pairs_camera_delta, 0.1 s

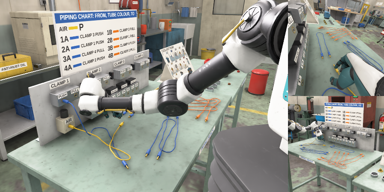R -143 86 1006, -19 69 70, 92 -12 36, 18, tips 15 24 124, 15 70 125, 6 44 74, -10 40 66, -21 40 59. Base. Camera 528, 1 -92 -38

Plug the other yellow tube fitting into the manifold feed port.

position x=+25 y=+13 z=+14 rotation rx=-2.4 ry=+6.3 rz=+0.9 grip=+1 thumb thumb_x=+0 thumb_y=+0 thumb_z=+0 index index_x=+0 index_y=+0 index_z=+0 middle middle_x=+0 middle_y=+0 middle_z=+0 ring ring_x=+0 ring_y=+0 ring_z=-1 little little_x=+0 little_y=+0 little_z=+0 | base forward=+0 left=+0 turn_left=+0.0
